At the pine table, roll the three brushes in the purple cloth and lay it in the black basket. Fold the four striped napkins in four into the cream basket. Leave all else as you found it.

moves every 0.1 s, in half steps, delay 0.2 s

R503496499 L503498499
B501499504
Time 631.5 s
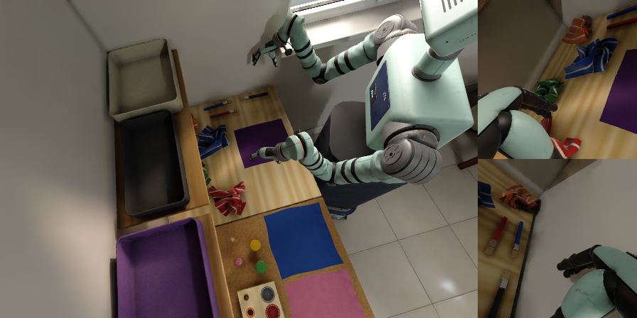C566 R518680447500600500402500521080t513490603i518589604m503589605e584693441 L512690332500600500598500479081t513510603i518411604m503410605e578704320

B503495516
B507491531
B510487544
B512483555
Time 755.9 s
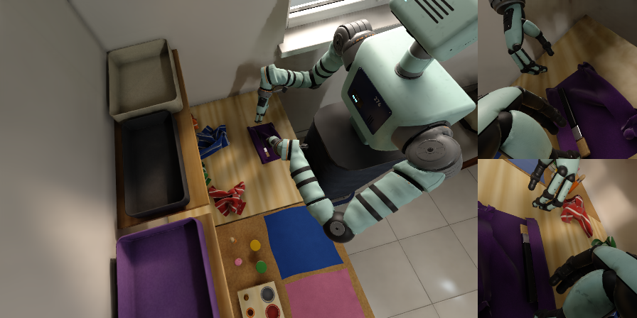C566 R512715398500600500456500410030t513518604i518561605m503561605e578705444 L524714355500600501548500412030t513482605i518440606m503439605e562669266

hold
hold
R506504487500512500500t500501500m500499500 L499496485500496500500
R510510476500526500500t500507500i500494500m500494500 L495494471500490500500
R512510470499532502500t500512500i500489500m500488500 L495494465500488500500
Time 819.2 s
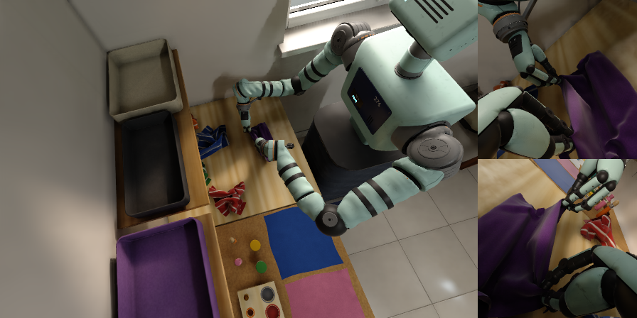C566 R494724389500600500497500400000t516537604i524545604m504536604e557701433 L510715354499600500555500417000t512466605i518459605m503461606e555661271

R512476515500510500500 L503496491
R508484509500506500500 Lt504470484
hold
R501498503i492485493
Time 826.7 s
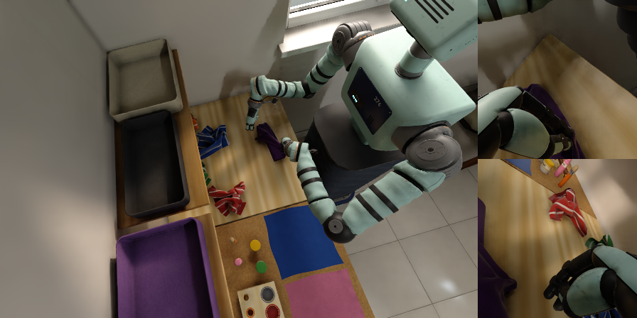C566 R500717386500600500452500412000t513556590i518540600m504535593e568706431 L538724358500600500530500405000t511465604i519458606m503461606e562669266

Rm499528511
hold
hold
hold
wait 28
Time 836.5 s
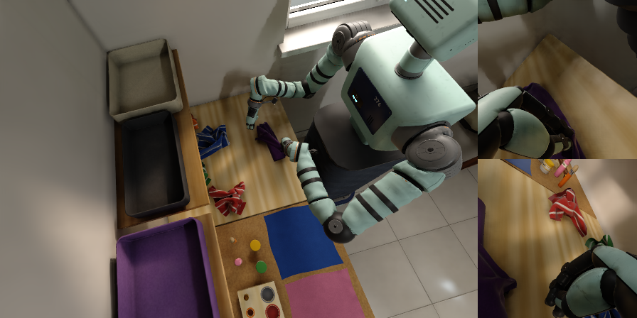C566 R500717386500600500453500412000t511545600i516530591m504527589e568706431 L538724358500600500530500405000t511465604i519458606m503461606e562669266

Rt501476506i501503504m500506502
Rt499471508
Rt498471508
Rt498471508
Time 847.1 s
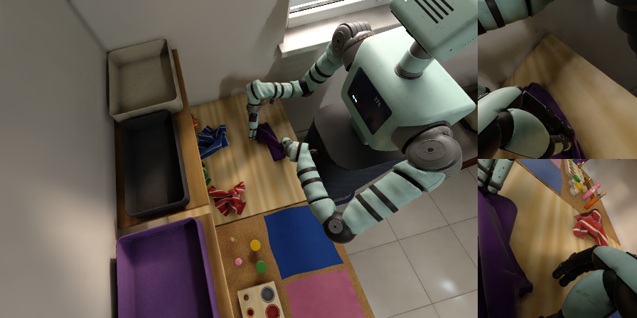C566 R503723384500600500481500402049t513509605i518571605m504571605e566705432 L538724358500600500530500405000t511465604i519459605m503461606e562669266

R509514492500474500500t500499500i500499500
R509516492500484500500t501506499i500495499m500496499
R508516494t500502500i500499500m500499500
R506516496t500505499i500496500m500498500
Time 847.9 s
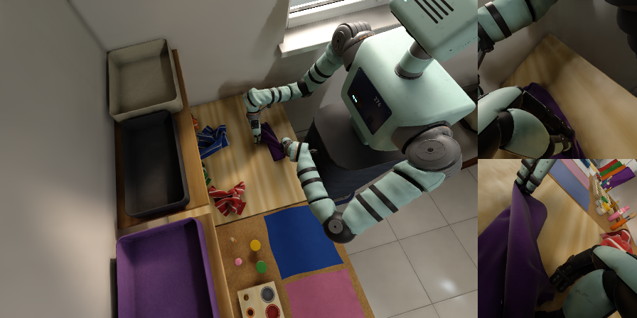C566 R505731381500600500503500400034t513516604i518563605m504563605e565705432 L538724358500600500530500405000t511465604i519459605m503460606e562669266

R502504501e503502491
hold
hold
hold
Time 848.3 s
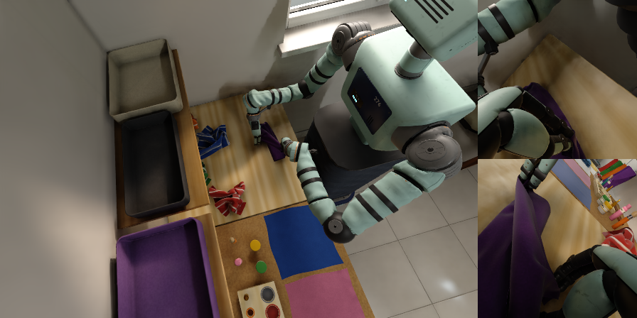C566 R505733381500600499503499400036t513515604i518564605m504564605e566705430 L538724358500600500530500405000t511465604i519459605m503460606e562669266

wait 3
Rt500505500i500496500m500496500
hold
Rt500505500i500496500m500495500
Rt500505500i500496500m500496500
Rt500504500i500496500m500496500
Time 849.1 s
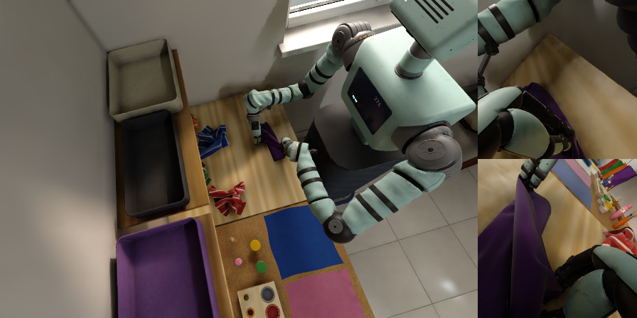C566 R505734381500600500503500400030t513518605i518561605m504561605e566705430 L538724358500600500530500405000t511465604i519459605m503460606e562669266

Rt500504500i500496500m500496500
Rt500505500i500496500m500496500
Rt500505500i500496500m500496500
Rt500505500i500496500m500496500
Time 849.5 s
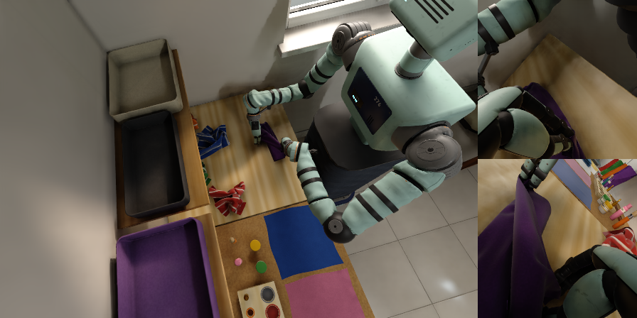C566 R505733381500600500503500400023t513521605i518557605m504556605e566705430 L538724358500600500530500405000t511465604i519459605m503460606e562669266

Rt500506500i500496500m500496500
Ri500496500m500496500
Rt500506499i500496500m500495500
Rt500507499i500495500m500495500
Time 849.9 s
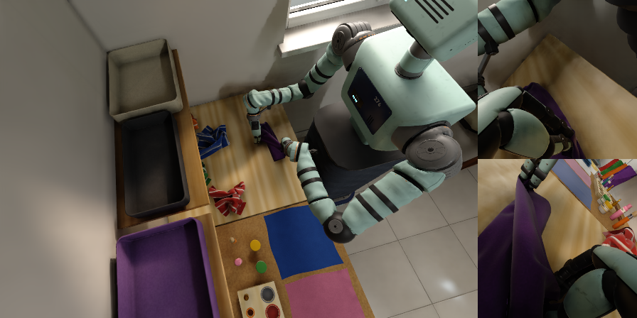C566 R505733381500600500503500400013t513525605i518552605m504551605e566705430 L538724358500600500530500405000t511465604i519459605m503460606e562669266

Ri500495500m500495500
Rt500505500i500495500m500495500
Rt500504500i500495500m500495500
Rt500504500i500495499m500495500
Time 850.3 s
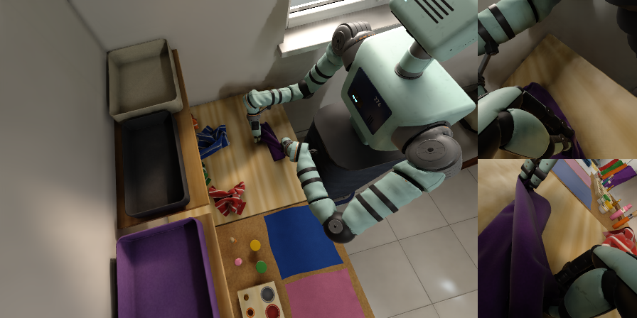C566 R505734381500600500503500400002t513532604i518546605m504546605e566705430 L538724358500600500530500405000t511465604i519459605m503460606e562669266

Rt500505500i500494499m500495500
Rt500506500m500496500
Rt500506499
Rt500507498m500497499
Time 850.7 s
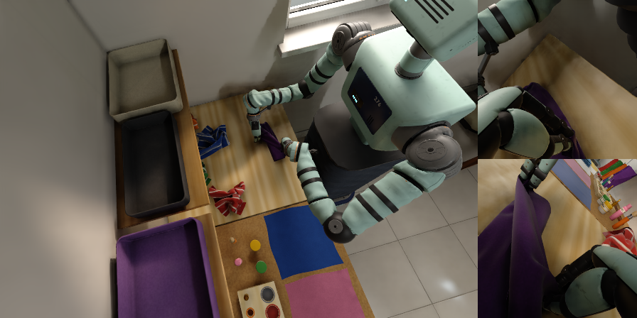C566 R505733381500600500503500400000t513533605i518543606m504541606e566705430 L538724358500600500530500405000t511465604i519459605m503460606e562669266

Rt501511496i499493497m500495497
Rt501514495i499491497
hold
Rm501495498
Ri498492497
hold
R502496501t501517494i498490496m501494497 Lt505475487i497519490m501510494
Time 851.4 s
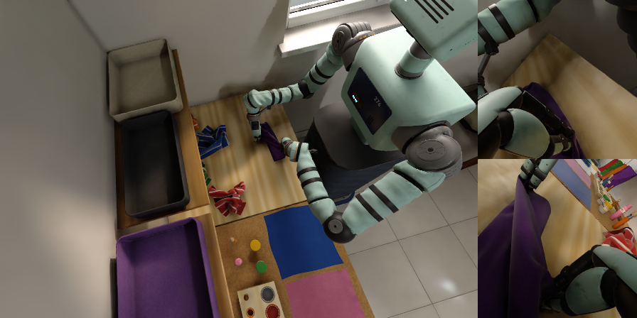C566 R505733381500600500503500400000t513534605i519542606m503540606e566705430 L538724358500600500530500405000t511465604i519459605m503460606e562669266

R501490503t501518494i498489496 Lt504478490i497516492m501509495
R503484503 Lt504480491i497515493
R503480503 Lt504481492i498514494m500508496
R505480504t501518493m499493496 Lt503482493i498513494
R505480504 Lt503482493i498512495
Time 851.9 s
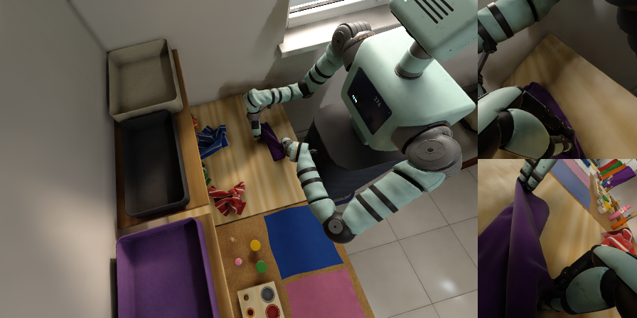C566 R506732381500600500503500400000t513534606i518542605m505540606e566705431 L538724358500600500530500405000t511466604i519459605m504460606e562669266

R504480506500502500500 L500496500t504483494
R505480510500504500500 L498494499m502507497
R508478515500508500500 L496492501
R507478517500510500500 L496490501t505483494i501512495m502507496
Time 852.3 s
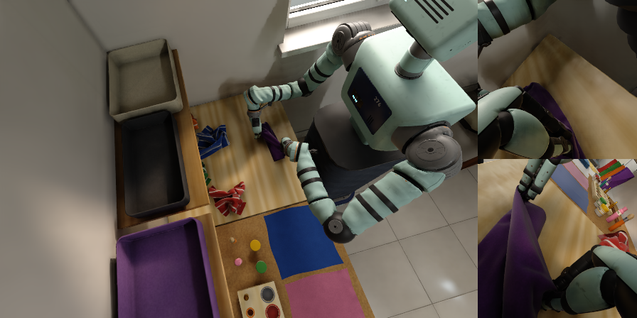C566 R506728382500600500502500400000t513534606i518542605m503539606e565705433 L538724358500600500530500405000t509467605i515459605m502461606e562669266

R508478515500508500500e508500509 L497490501i501511495
R509478516500508500500e506500508 L496490501
R508476515500510500500e504498512 L496490501
R508478515500510500500e504498514 L496490499i496506497
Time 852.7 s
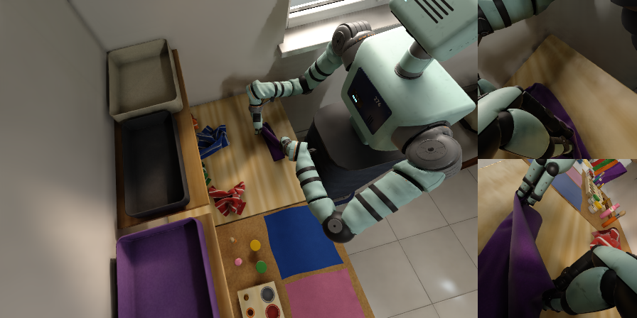C566 R507724385500600500496500400000t513534606i518542605m503539606e567705436 L537723358500600500530500405000t511468605i519460605m502461606e561668266

R509480516500508500500e506498515 L498490499
R513484517500508500500e510500514 L500494500
R517488518500508500500 Li497509496
R519490519500508500500
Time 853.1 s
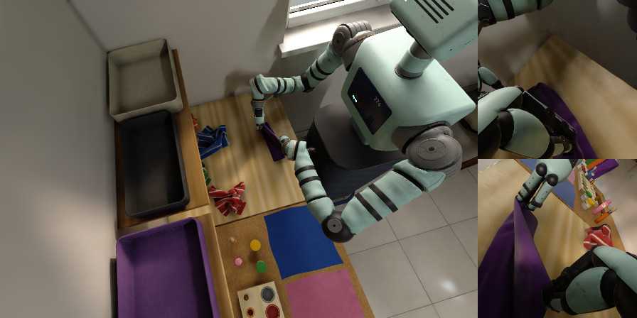C566 R509719389500600500489500401000t513534606i518542605m503539606e569704439 L536721358500600500530500405000t511466605i520461604m502461606e560667266

R517488518500510500500
R518490517501510498500 Li495508496
R514492513501506498500
R508494509
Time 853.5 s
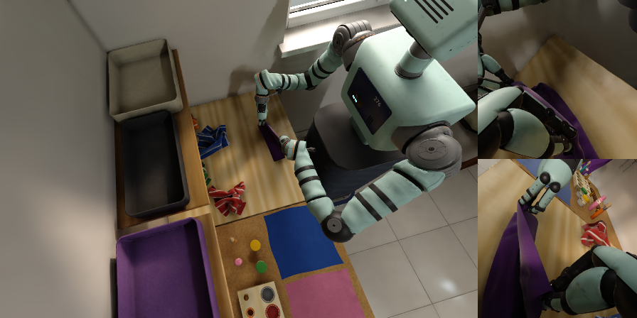C566 R513717393500600499482499402000t513534606i518542605m503539606e573705443 L535721359500600500530500405000t511466605i521462604m502461606e560666267

hold
R500496500500500500500
hold
R503498503
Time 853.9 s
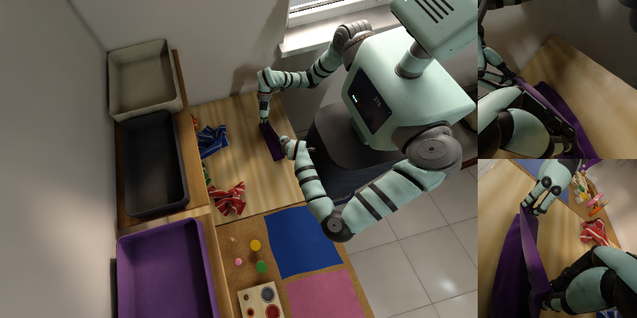C566 R515716395500600500479500402000t513534606i518542605m503539606e575704445 L535721359500600501530500405000t511466605i520462604m502461606e560666267

R511502506500502500500 L507500498500502500500
R516504508 L509502499
R518506508500502500500e523504495 L509502499500502500500
R518504510 L509500499
R518504510500502500500 L509502499500504500500
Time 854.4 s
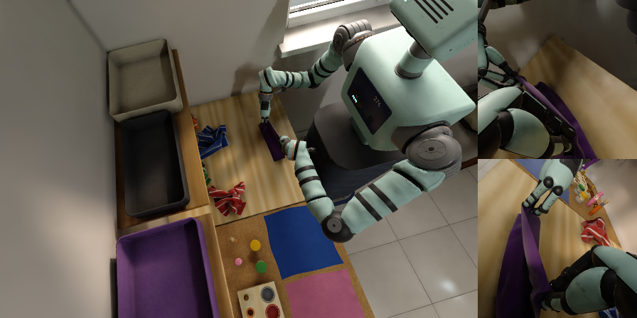C566 R517717395501600500478500402000t513534606i518542605m503539606e577705445 L536721359500600501530501405000t511466605i520462604m502461606e560667266

R518504508 L509502499
R518504508500502500500 L509502499
R518506508 L509502499499502502500
R519512506 L511504499499504502500
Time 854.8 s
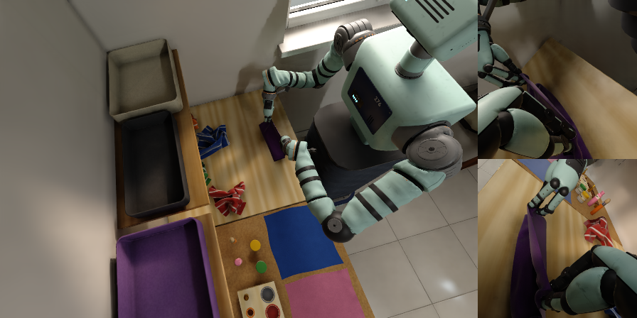C566 R520719397500600499476499403000t513534606i518542605m503539606e583705445 L537722359500600501528501404000t511466605i520462604m502461606e561667266

R519514506 L513506500498504499500
R519514506e527504488 L513506500498504499500
R519514506e528504486 L511506499500504500500
R519516506e528502493 L513506500
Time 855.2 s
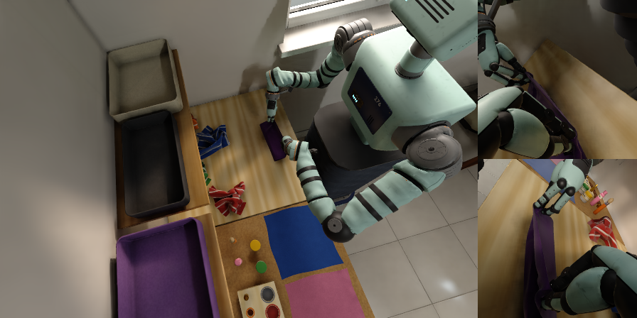C566 R524722399500600499475499403000t513534606i518542605m503539606e589706445 L539723359500600500526500403000t511466605i520462604m502461606e561668267

R517514506502500501500 L511504499500502500500
hold
L504500499500502500500
hold
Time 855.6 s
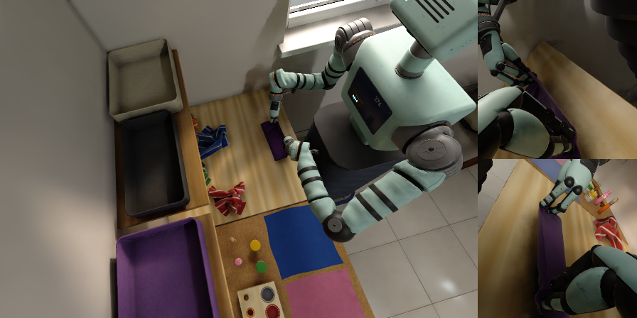C566 R528725400500600499475500403000t513534606i518542605m503539606e595706443 L541724359500600501524501403000t511466605i520462604m502461606e562669267

L503498499
hold
hold
hold
hold
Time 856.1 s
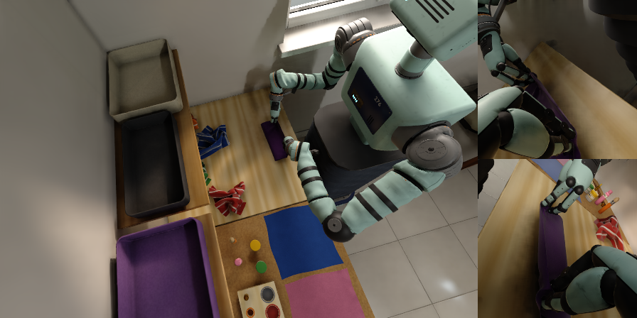C566 R528725400500600500475500403000t513534606i518542605m503539606e595706443 L541725359500600501524501403000t511466605i520462604m502461606e562669267

Rt501513495i499493497m500499498 Lt503489496i497504498m502502498
Rt500498499i500506501m500510500 Lt502503499i498492501m501491500
Rt500485499i500517501m500519501 Lt502515500i499480502m501481500
Rt500482499i500521500m501520500 Lt501520500i499481501m500482500
Rt500482499i500519498m501513499 Lt501518500i499484499m501487499
Rt500490499i500510498m500509499 Lt500509500i499490499m501491499
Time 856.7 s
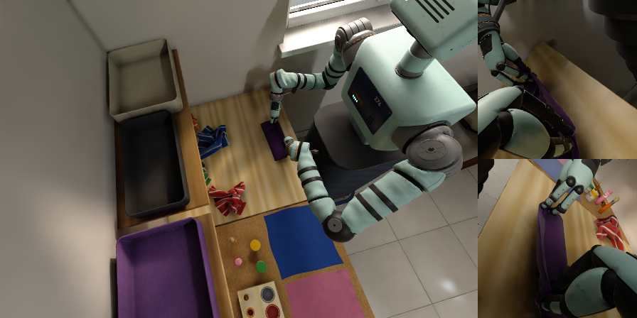C566 R528725400500600500475500403002t513531605i518546607m503547606e595706443 L541725359500600501524500403002t512468604i519454605m503453606e562669267

Rt500496500 Li499495499
Lm500496500
hold
hold
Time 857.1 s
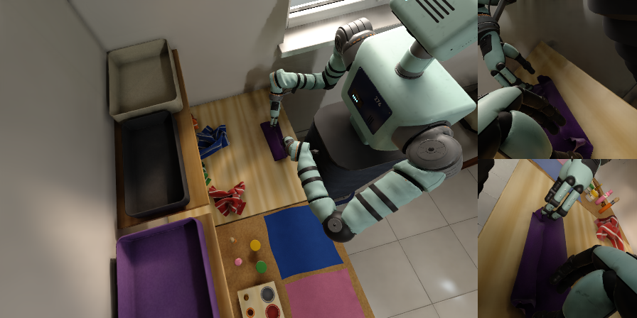C566 R528725400500600500475500403035t513515604i518564605m503562605e595706443 L541725359500600501524500403035t513485605i518437605m504438605e562669267

R504498501 L503496499
R504496506 L506496496
R504494508 L508496494
R504494508 L508496494
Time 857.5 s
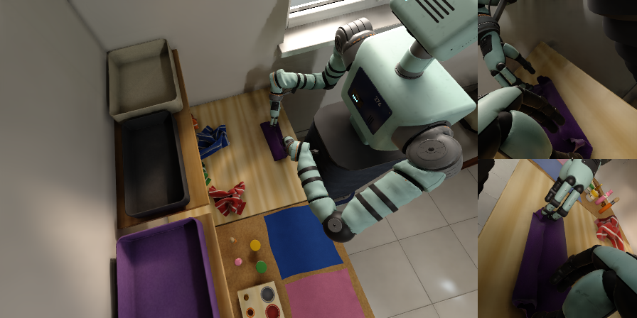C566 R528726400500600500475500403036t513515605i518564605m503563605e595706443 L541725359500600501523501403036t513485605i518437605m504437605e562669267

R504488508 L507488492
R502480507 L506478489
R499474508 L504472489
R497470508 L504472489
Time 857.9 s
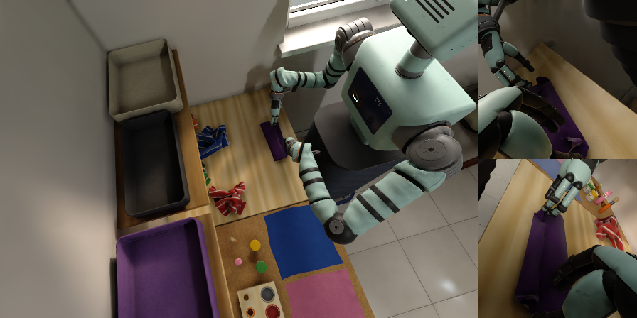C566 R529725402500600500475500403036t513515605i518564605m503563605e595705445 L542724358500600501524501403036t513485605i518437605m504437605e563668265

R488474504500508500500 L496472482500494500500
R475478498500518500500e480506489 L486474474500484500500
R469480492500524500500 L479476468500478500500
R468480489500526500500 L478476465500476500500
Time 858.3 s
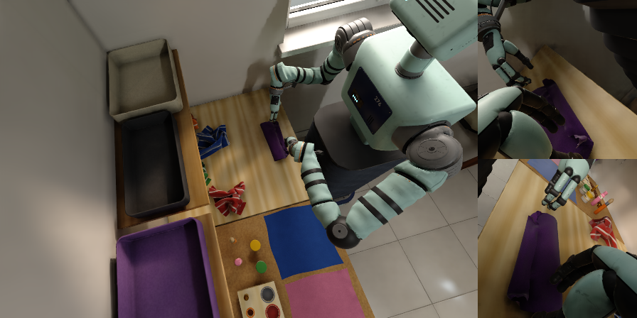C566 R527719404500600500473500404036t513515605i518564605m503563605e592704449 L542718355500600501525501403036t513485605i518437605m504437605e563664262

R465480490499526502500 L480476466500478500500
R467482491499526502500 L480476466500478500500
R479486495500518500500 L487482477500484500500
R492492497
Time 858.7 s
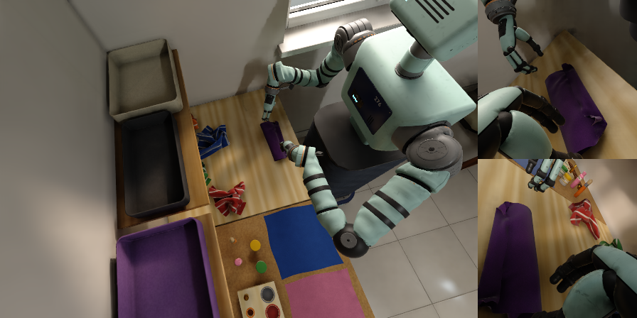C566 R521716402500600500457500410036t513515605i518564605m503563605e586705446 L538714348500600501540501408036t513485605i518437605m504437605e566661256

R500496500
L502498501
hold
R509502499499492502500 L506504508499504502500
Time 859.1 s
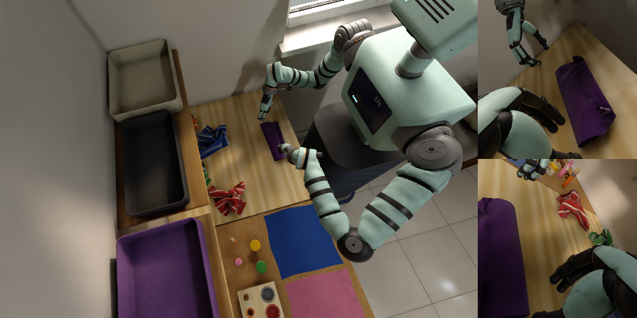C566 R516714401501600500448500414036t513515605i518564605m503563605e584706444 L535711345500600501548501412036t513485605i518437605m504437605e567660254

R519510500499480502500e512500502 L509514518499510502500
R525514502500474500500e511500506 L509518524500514500500
R525516502500474500500 L508518526500516500500
R525516502500474500500 L509518524500516500500
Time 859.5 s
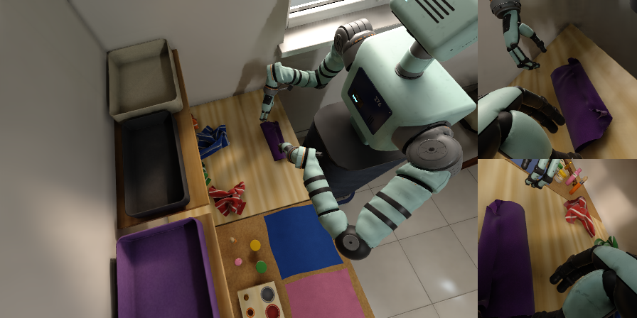C566 R519715401500600499457499410036t513515605i518564605m503563605e585706445 L536713347500600501543501410036t513485605i518437605m504437605e566661256

R523516501500472500500 L511516525500516500500
R523516501500472500500 L511518525500516500500
R525516502501474498500e506496508 L511518525500516500500
R527516501501474498500e506498506 L510518527500514500500
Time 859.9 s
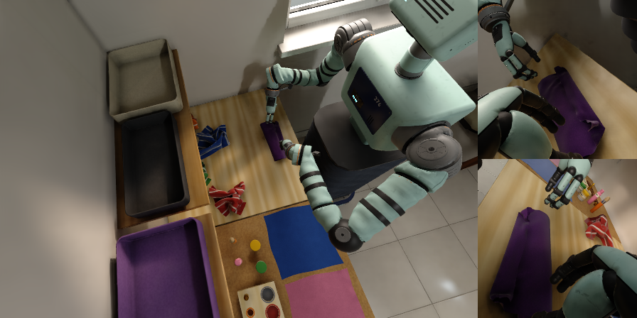C566 R524720401500600499477499403036t513515605i518564605m503563605e587705447 L538718353500600500532500405036t513485605i518437605m504437605e563663260

R525516500500472500500e506498508 L511520525500514500500
R518516502500480500500 L509518518500510500500
R510514501 L504514508
R504512499 L504514501
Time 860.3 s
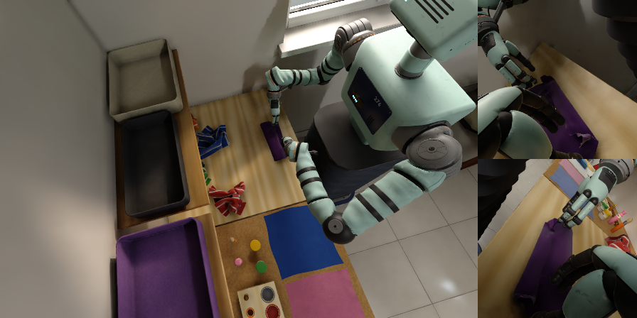C566 R528724402500600500496500400036t513515605i518564605m503563605e589704449 L540723358500600500521500402036t513485605i518437605m504437605e561666265

R504514499 L504514499
R504514499 L504514499
R504514499 L504514501
R504512499 L504514501
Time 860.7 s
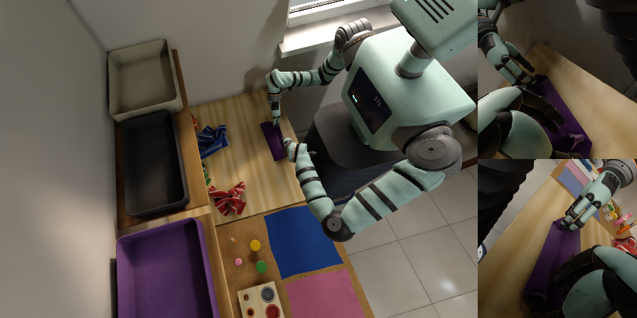C566 R529728402501600500498500400036t513515605i518564605m503563605e591705448 L540727359500600500521500402036t513485605i518437605m504437605e561668267

R504512499 L504514501
R504508499 L502508501
L502502501
R502498501
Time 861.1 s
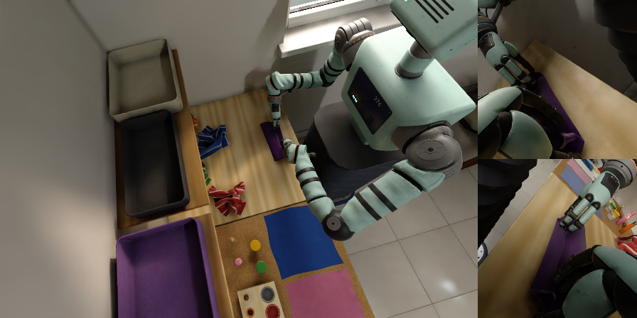C566 R530731402501600499498499400036t513515605i518564605m503563605e593705447 L540730359500600500521500402036t513485605i518437605m504437605e562671268

hold
Rt500503500m500499500 Lt500498500m500501500
Rt500507500i500496500m500495500 Lt500494500i500504500m500505500
hold
Rt500506500m500495500 Lt500494500i500504500m500505500
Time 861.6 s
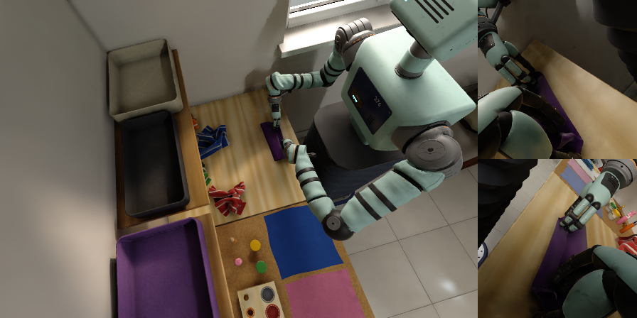C566 R530731402501600500498500400035t513515605i518564605m503563605e594705446 L540731359500600500521500402036t513485605i518437605m504437605e562671268

Rt500505500i500496500m500495500 Lt500495500i500504500m500505500
Rt500504500m500495500 Lt500495500i500504500m500505500
Rt500504500i500496500m500495500 Lt500496500i500504500m500505500
Rt500505500i500496500m500495500 Lt500496500i500504500m500505500
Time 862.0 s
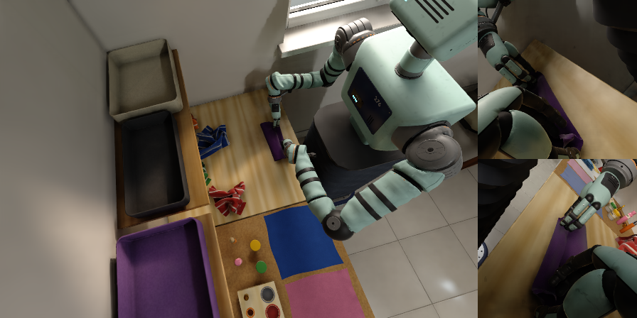C566 R530731402500600500498500400023t513523605i518559605m503557605e594705447 L540731359500600500521500402024t513478605i518441605m504443605e562671268

Rm500495500 Lt500495500i500504500m500505500
Rt499505500i500496500m500495500 Lt500495500i500504500m500505500
Rt499505500i500496500m500495500 Lt500495500i500504500m500505500
Rt500505500m500495500 Lt500495500i500504500m500505500
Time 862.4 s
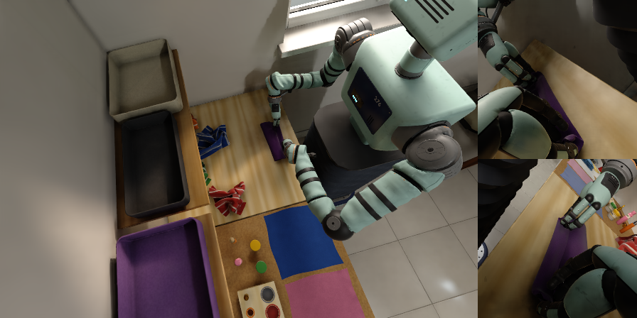C566 R530731402500600500498500400013t513528605i518555605m503551605e594705447 L540731359500600500521500402013t513473605i518446605m504449605e562671268

Rt500505500i500496500m500495500 Lt500495500i500504500m500505500
Rt500505500i500496501m500495500 Lt500495500i500504500m500505500
Rt500506500i500496500m500495500 Lt500495500i500505500m500505500
Rt500506500i500495500m500494500 Lt500494500i500505500m500505500
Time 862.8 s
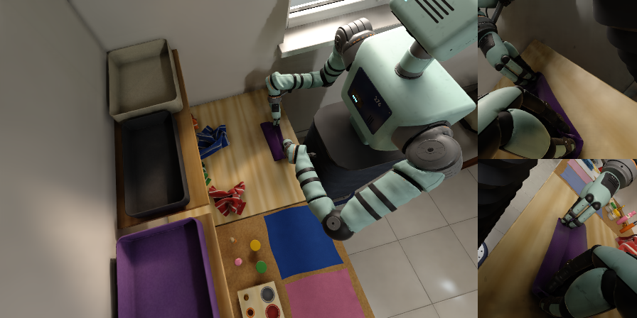C566 R530731402500600500498500400002t513533605i518551605m503545605e594705447 L540731359500600500521500402003t513468605i518451605m504454605e562671268

Rt500506499i500493499 Lt500493499i500505500m500506499
Ri500494500 Li500506499
Ri500494499 Li500507498
Ri500493498 Li500507498m500503499
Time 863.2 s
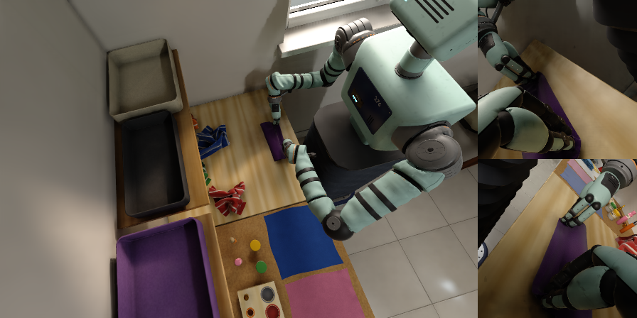C566 R530731402500600500498500400000t513536606i518547606m503541607e594705446 L540731359500600500521500402000t513465606i518454606m503458607e562671268

Rt500508498i500496499m501496498 Lt500489497i499505498m500504498
Rt500512496i499494497m501495497 Lt501485495i499507497m501506497
Rt501516495i498492497m501494497 Lt501483495i498508497
Ri499491497
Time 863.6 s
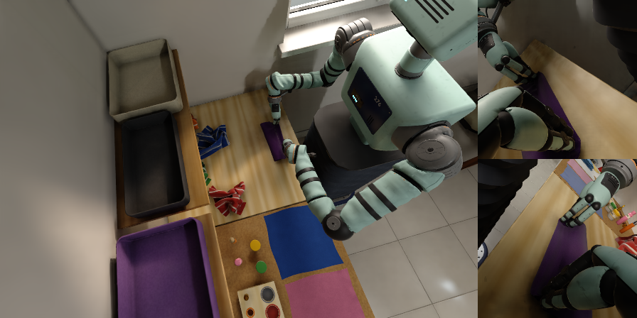C566 R530731402500600500498500400000t513535606i519544606m503540607e594705446 L540731359500600500521500402000t513465606i518455606m503458607e562671268

Ri499491497
hold
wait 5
R506492500t501518494i499489496m501494497e503500497 L506490500500506500500t502481494i500512496m500508496
R510486501t501519493m501494496e504500499 L511484499500510500500t502480493
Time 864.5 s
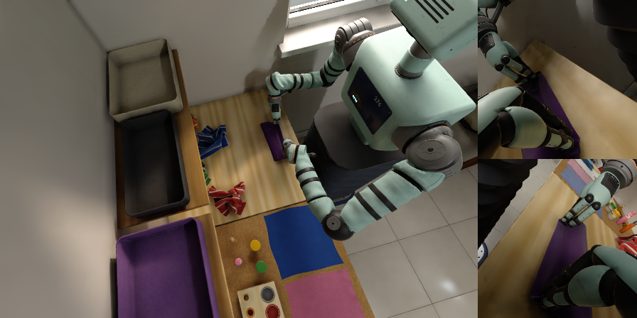C566 R530731402500600500498500400000t513537605i518544606m503539606e594705446 L540731359500600500521500402000t512464606i517455606m504458607e562671268

R511484504i499488495 L511482499500512500500i499512495
R511484504 L513484500500512500500i498512495m501508496
R512488502t501518493 L512488502500512500500
R514494503m499492496 L514494503500512500500
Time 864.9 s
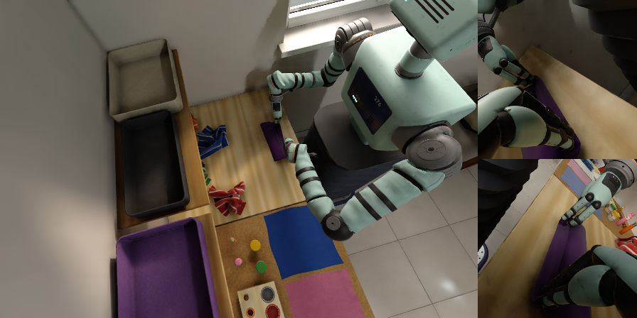C566 R532729403500600500498500400000t513537605i519543606m505540606e595705447 L542728359500600500514500401000t513464605i519456606m503459607e561668268

R514496503 L514496503500514500500
R514496503 L515496501500514500500
R516496503 L515496501500514500500
R516498503i496490496 L514496503500514500500
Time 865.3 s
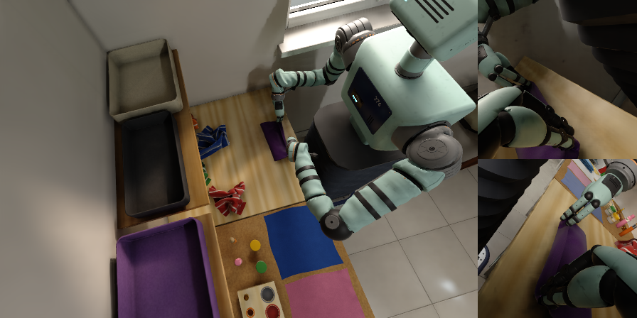C566 R534728403500600500498500400000t514539605i520544606m504538605e597704448 L544727360500600500505500400000t514464605i520456606m504458607e559666268

R516500503 L514500503500512500500
R514502503 L514504503500512500500
R514504503i498488495 L514506503500512500500
R514504503e518502489 L514504503500512500500
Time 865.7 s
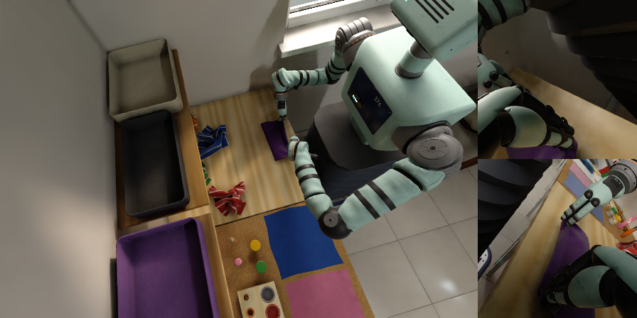C566 R537728404500600500498500400000t512542604i519544606m503537605e600704449 L547727360500600500495500400000t514464605i520456606m504458607e558665269

R515504501 L514504503500512500500
R515504501 L514504503500512500500
R510502501
L504498499
